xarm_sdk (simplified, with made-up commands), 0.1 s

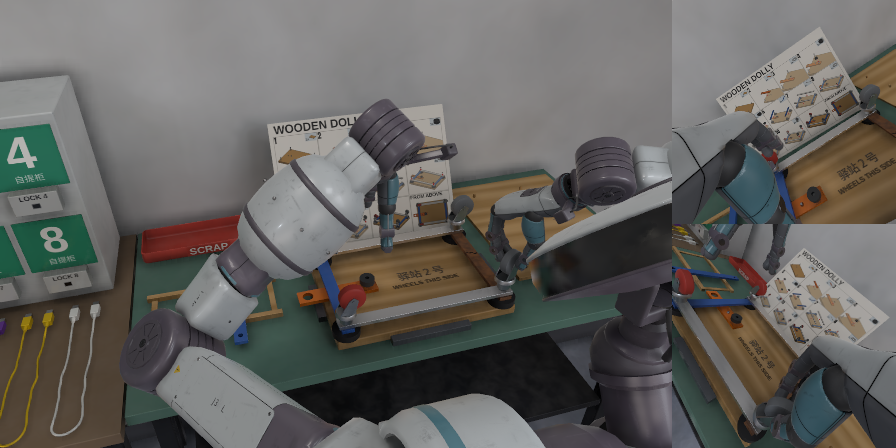R 619 -166 129, 1 -1 -100, 90 44 0, 18, tips 21 35 153, 30 74 154, 5 73 154. L 688 85 213, 0 0 -100, -100 0 0, 119, tips 21 14 152, 30 -130 154, 6 -130 154. Base. Camera -89 341 771, 80 -19 -57, -25 -97 -3
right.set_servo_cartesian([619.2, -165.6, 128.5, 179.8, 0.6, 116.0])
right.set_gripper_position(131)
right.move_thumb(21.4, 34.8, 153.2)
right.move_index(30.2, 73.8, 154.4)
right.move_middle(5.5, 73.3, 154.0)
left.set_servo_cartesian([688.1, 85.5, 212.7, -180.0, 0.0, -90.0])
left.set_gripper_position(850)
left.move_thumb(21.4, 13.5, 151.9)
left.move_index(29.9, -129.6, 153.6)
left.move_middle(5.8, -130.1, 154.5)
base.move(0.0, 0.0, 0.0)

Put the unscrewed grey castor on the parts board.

right.set_servo_cartesian([621.1, -164.2, 127.5, 180.1, -0.3, 126.0])
right.set_gripper_position(27)
right.move_thumb(23.4, 55.3, 147.7)
right.move_index(29.2, 63.3, 150.8)
right.move_middle(6.5, 67.3, 152.0)
left.set_servo_cartesian([688.3, 85.6, 212.5, -180.0, 0.0, -90.0])
base.move(0.1, -0.2, 0.0)
